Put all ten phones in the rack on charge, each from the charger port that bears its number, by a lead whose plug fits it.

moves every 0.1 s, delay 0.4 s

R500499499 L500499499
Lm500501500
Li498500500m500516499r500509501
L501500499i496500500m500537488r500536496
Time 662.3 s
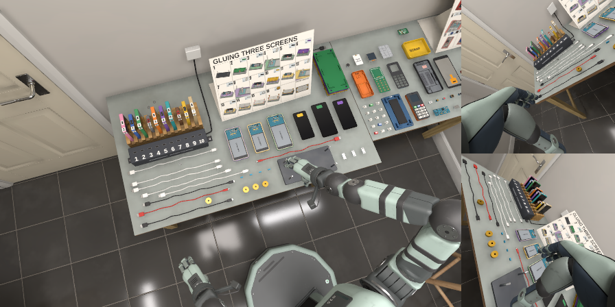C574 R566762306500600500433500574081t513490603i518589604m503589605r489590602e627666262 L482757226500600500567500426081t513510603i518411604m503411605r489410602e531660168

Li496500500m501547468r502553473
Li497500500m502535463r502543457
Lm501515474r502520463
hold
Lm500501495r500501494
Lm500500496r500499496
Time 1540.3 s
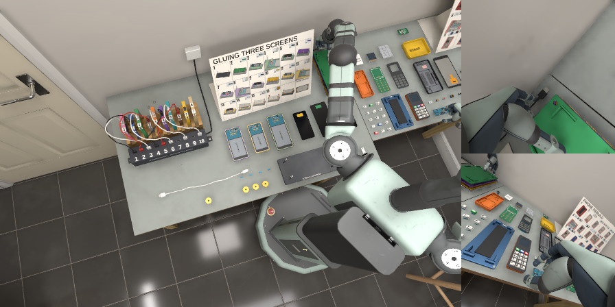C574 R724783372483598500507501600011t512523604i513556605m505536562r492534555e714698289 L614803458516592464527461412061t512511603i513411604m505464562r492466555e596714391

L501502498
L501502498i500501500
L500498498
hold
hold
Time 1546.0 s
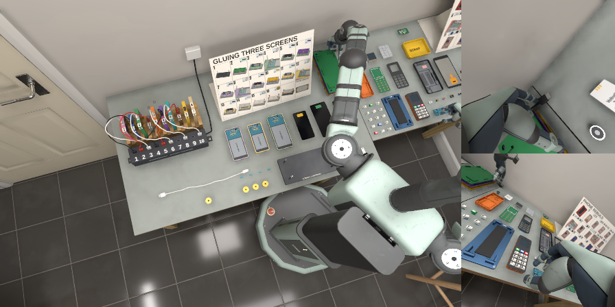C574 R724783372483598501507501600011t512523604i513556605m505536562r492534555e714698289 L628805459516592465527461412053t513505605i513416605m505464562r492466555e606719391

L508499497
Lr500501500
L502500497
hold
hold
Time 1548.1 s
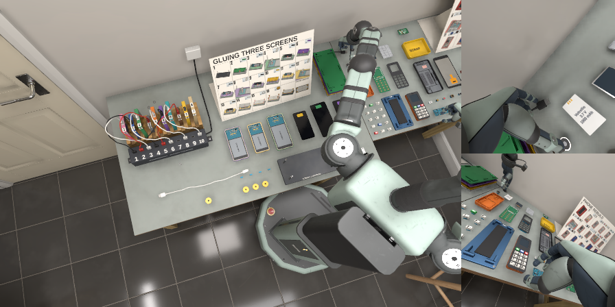C574 R724783372483598500507501600011t512523604i513556605m505536562r492534555e714698289 L641805458516592464527461412053t513505605i513416605m505463563r492467555e615724389

L499492501509504492500t500491500i500507500
L498496501510505491500t500497500
L497499501511505490500t500498500i500504500
L497499502511505490500t500496500i500504500
L497500503510505490500t500493500i500507500
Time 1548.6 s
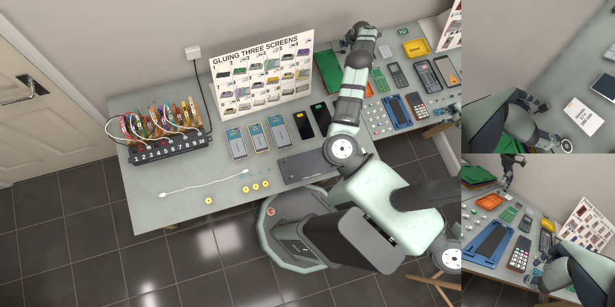C574 R724783372483598501507501600011t512523604i513556605m505536562r492534555e714697289 L641802460522593472520468408040t513496605i513424606m505463563r492467555e607716390

L497502503510505490500t500491500i500505500
L497503503510504490500t500491500i500505500
L497504502511504490500t500492500i500505500
L497505501510504491500t500497500i500506500
L496506501509504492500t500496500i500506500
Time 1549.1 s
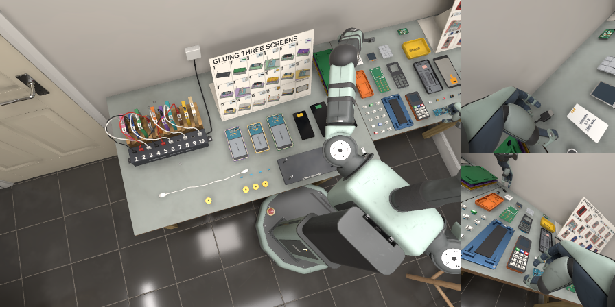C574 R724783372483598500507501600011t512523604i513556605m505536562r492534555e714698289 L640802462536592487507483402028t513489605i513433606m505463563r492467555e593714391

L497505501507504493500t500496500i500506500
L497504501505503495500t500497499i500503499
Lt500492498i500508498m500501498r500499499
L500499499501500499500t500499499i500502499m500501500r500499500
Lt500495499i500506499m500500499r500500499
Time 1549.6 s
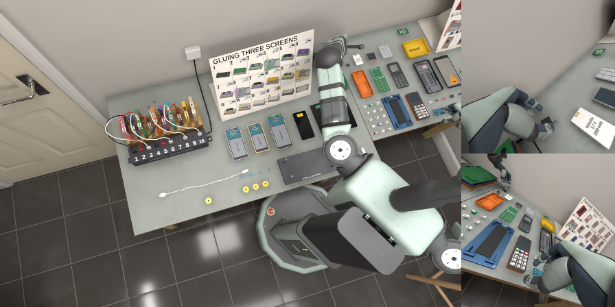C574 R724783372483598500507501600011t512523604i513556605m505536562r492534555e714698289 L639804464549587498499499400017t513481605i513440606m505463563r492467555e585718392

L500499498t500492498i501509498m500500497r500500497
Lt501489497i502511497m500500497
Lt499505501i499495501m500500502r500500502
Lt499510503i498489503m500500502r500500503
L499501498t499511502m500500502
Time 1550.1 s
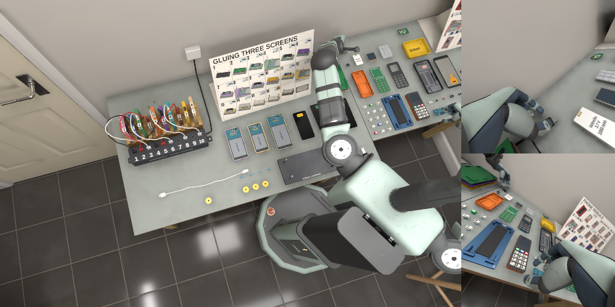C574 R724783372483598500507501600011t512523604i513556605m505536562r492534555e714698289 L639806465553585501497503400007t513475604i513447604m505464562r492466555e583721392

L498503497m500500501
L497504497t500502500i500498500
L498504497
L499503498
L500502498
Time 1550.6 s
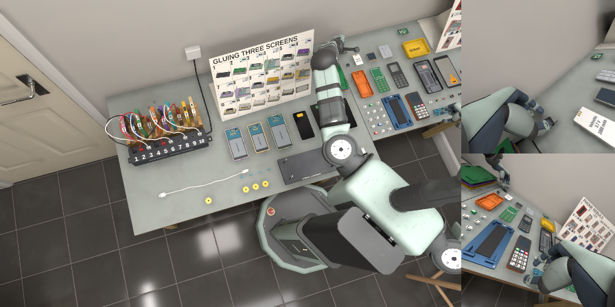C574 R724783372483598500507501600011t512523604i513556605m505536562r492534555e714698289 L639806465553585501497503400010t512476604i513445605m505464562r492466555e583721392

L500501498
L500501498
L500502498
L500502498
L500499498
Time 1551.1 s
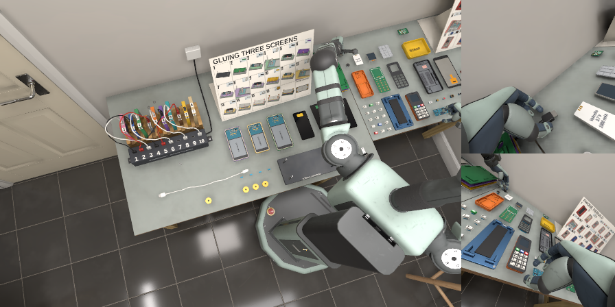C574 R724783372483598500507501600011t512523604i513556605m505536562r492534555e714698289 L638809464553585501497503400013t512478604i513443605m505464563r492466555e583723392

hold
hold
hold
hold
hold
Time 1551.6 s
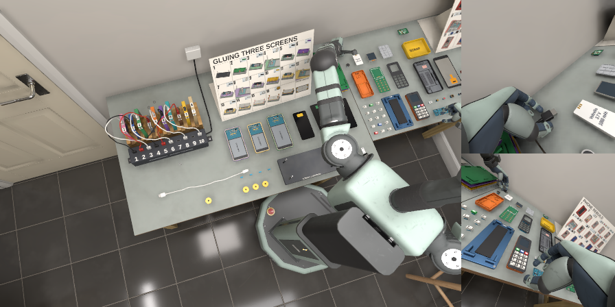C574 R724783372483598501507501600011t512523604i513556605m505536562r492534555e714698289 L638809464553585501497503400012t513478604i513443605m505464563r492466555e584723392

hold
L500499499
L500499500
Lt499501500
L500500499
hold
Lt500499500i500502500
Lt500495500i500505500
Li500505500
Li501506500
Lt499495500i500506500
